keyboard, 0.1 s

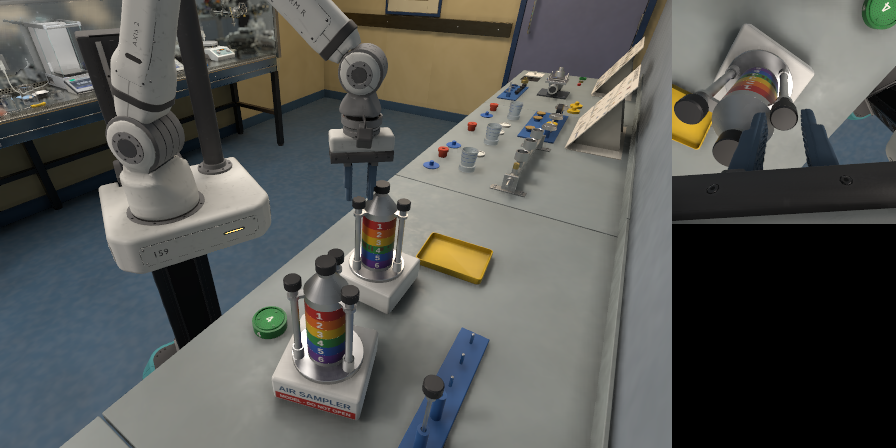R 43 360 641, 0 100 0, -100 0 -8, 30. Base. Camera 613, 0 56 83, 100 0 0

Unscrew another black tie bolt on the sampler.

> e13
